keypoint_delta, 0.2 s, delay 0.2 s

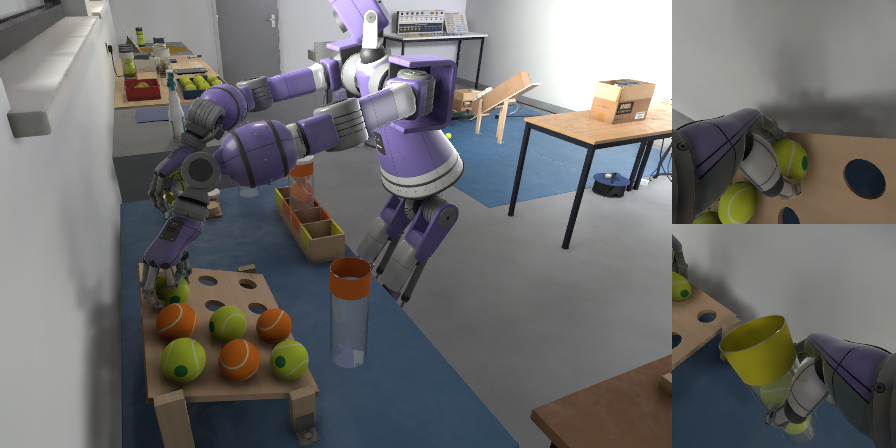R -378 480 1027, 8 99 -13, -84 0 -54, 67, tips 15 6 124, 24 88 125, 7 88 126, -10 43 56. L -301 505 704, 0 100 0, 43 0 90, 57, tips 15 -12 125, 23 -84 126, 6 -84 125, -10 -40 63. Base. Camera 668, 0 46 89, 100 0 0

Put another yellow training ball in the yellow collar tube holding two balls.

R500499500487501492513501508t502529496i498486499m500485497r500499501 L501442510491500485504500517t500480497i499512499m500512498r500500496
